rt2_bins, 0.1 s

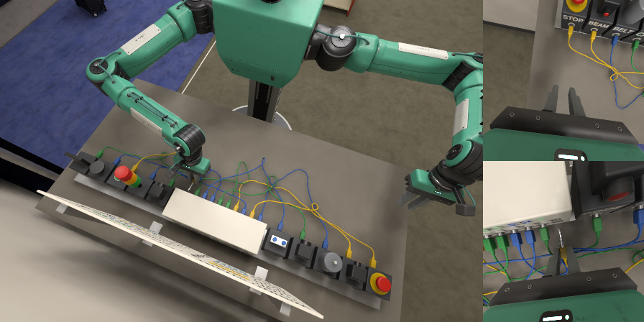R 599 -58 62, 25 0 -97, 0 -100 -1, 14. L 465 597 186, 27 0 -96, 1 -100 1, 21. Base. Camera 784 187 819, -38 -13 -91, -37 93 2

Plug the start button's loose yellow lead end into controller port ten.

0 128 128 127 128 133 129 255 128 128 128 128 128 128 207 128 128 128
